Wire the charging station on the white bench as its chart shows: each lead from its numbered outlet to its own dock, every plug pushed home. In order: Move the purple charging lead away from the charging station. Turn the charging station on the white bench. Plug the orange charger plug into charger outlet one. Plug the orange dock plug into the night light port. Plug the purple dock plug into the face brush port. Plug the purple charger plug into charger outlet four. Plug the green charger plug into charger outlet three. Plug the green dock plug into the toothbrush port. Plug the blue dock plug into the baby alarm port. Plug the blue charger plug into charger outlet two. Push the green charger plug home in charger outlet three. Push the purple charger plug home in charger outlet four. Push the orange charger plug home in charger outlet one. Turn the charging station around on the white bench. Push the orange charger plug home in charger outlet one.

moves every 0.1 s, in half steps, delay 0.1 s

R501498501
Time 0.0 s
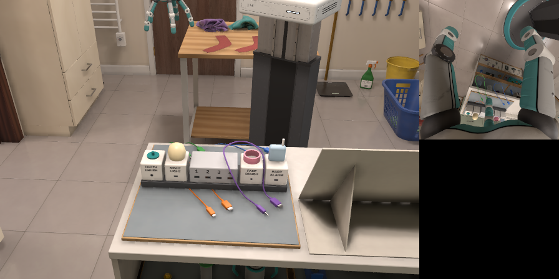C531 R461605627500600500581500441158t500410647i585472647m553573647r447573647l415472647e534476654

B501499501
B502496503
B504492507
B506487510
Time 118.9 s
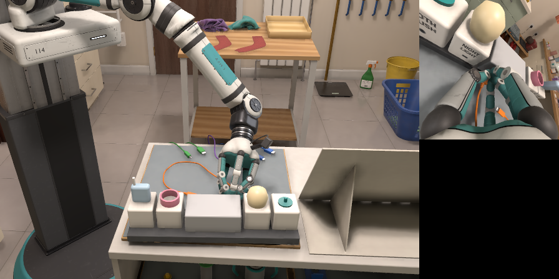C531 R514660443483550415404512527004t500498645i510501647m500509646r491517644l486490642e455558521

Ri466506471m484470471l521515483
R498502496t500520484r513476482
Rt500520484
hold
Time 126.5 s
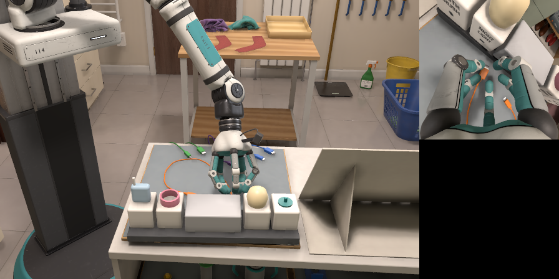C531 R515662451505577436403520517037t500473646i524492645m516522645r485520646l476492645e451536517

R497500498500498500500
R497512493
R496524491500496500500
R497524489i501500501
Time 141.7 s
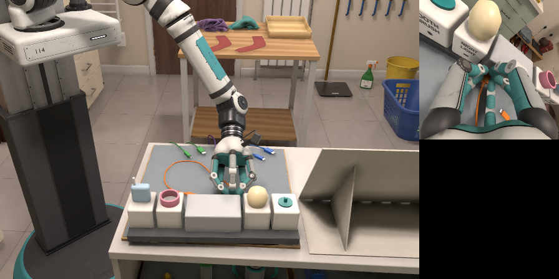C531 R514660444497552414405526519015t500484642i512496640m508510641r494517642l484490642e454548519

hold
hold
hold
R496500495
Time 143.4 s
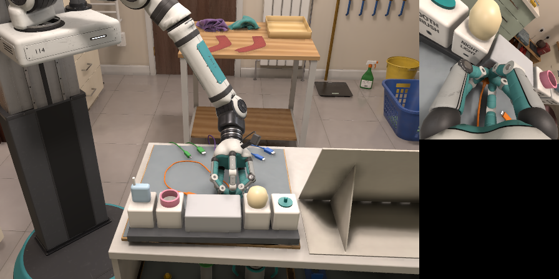C531 R514661443498550413405527518006t500489639i507496637m504506637r497516641l488490640e454551520

hold
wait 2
R496500491
R496500488
R497498486
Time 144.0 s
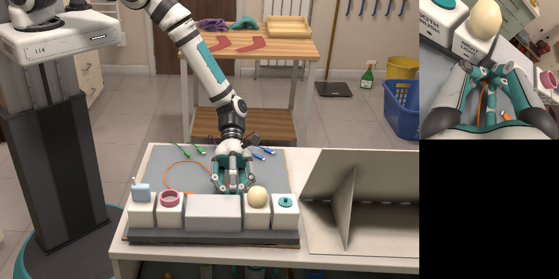C531 R514661443497550413405527518006t500490639i507496637m503505636r498516641l489490640e454551520

R496498484
R496498484
R495498485
hold
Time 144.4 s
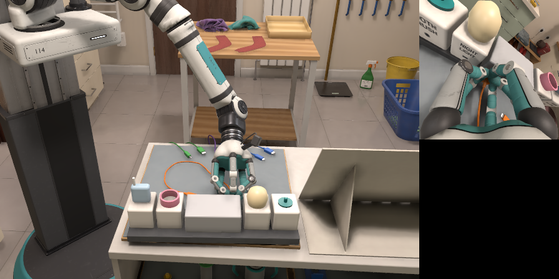C531 R514661442497550413405527518006t500490639i507496637m503505636r498516641l489490640e454552519

hold
R496496491t500510492i485506488m492488489r508475482l520514483
R495492492t500505497i491504494m496494496r504481489l513512490
R494488494t500500501i498502499m500499500r500487494l506509495
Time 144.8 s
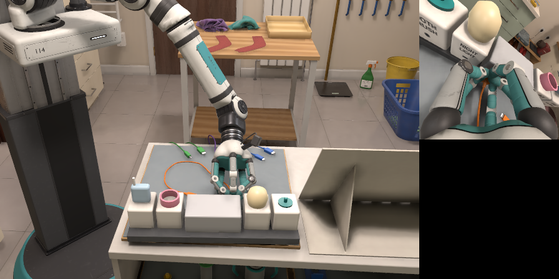C531 R514661442497550413405527518006t500490639i507496637m503505636r498516641l489490640e454551519

R495486497t500496502i503500502m503504503r497491498l502507498
Rt500495502i506499503m505506504r496494499l499506500
Rt500495502i507499503m506507505r495496500l498505500
Rt500495503i507499504m506506505r496497501l498504501
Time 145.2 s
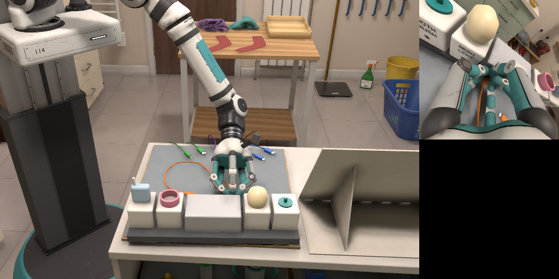C531 R514660442497550413405527518014t500485642i512495640m506509639r494517642l485490642e454550519

Rt500496502i506499503m504505503r496498501l498504501
Rt500496502i505499503m503504502r497499501l498503501
Rt500497501i506498503m503504502r497499501l498503501
R497496498t500494502i509497504m504505503r495502502l495501502
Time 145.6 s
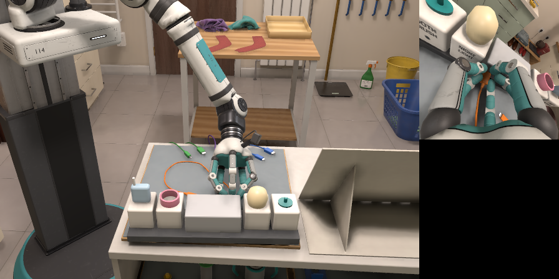C531 R514660442497550413405527518024t500480644i515495642m511515643r491519644l481491644e454550519

R496492500t500491503i513496505m506507503r493505503l491500503
R496490502t500491502i513496505m505507502r492505502l491500502
R497488505i514495505m504506501r493504501l492500501
R498484508i514495504r497502500l497500500
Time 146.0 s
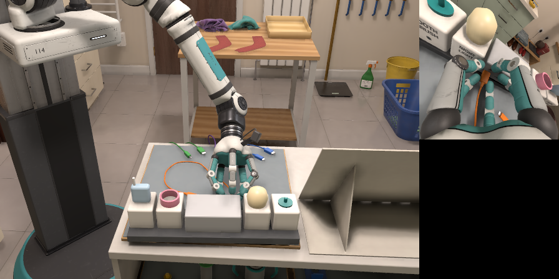C531 R514658443497549413405527518040t500472646i522493644m516522646r484523647l473491646e454549519

R498482515t500498500i506498501m501501500
R497480521t500499500i501500500
R496478526i497501499
R498474527i497501500
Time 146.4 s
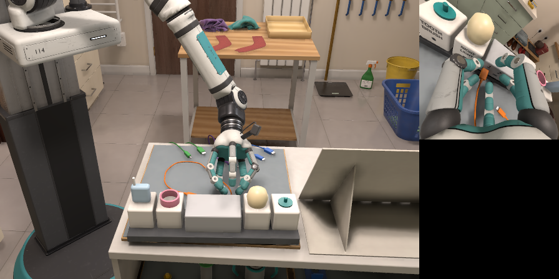C531 R514655446497549413405527518044t500470646i531490647m518524646r482524646l471491646e454545521

R496480519
R498490508
R496498502
hold
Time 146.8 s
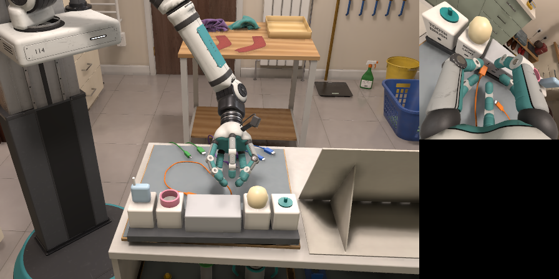C531 R514652449497550413405527518044t500470646i528491647m518524646r482524646l471491646e454541523

hold
R497498501502504497500
R496496502504510493500
R493494500511518486500
R490492501516530477500
